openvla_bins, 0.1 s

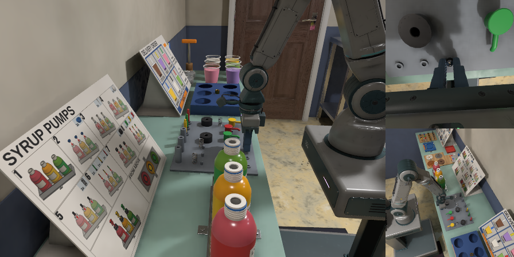R 170 55 867, 1 89 45, 10 -44 89, 11. Camera 1265, 0 -89 -45

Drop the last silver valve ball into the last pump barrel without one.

128 121 126 128 128 128 21
